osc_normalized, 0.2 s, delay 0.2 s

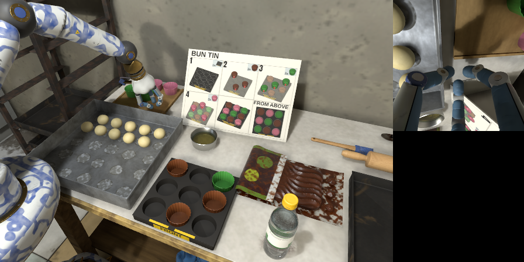R 664 -78 88, 28 -12 -95, 88 -36 30, 16, tips 0 -16 147, 14 8 147, -14 8 147. Base. Camera -77 -647 706, 68 35 -64, 44 -90 -3

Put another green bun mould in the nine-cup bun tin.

[0.163, 0.248, 0.000, -0.010, -0.020, 0.044, 0.77, 0.000, 0.000, 0.000, 0.000, 0.000, 0.000, 0.000, 0.000, 0.000, 0.000, 0.000, 0.000]
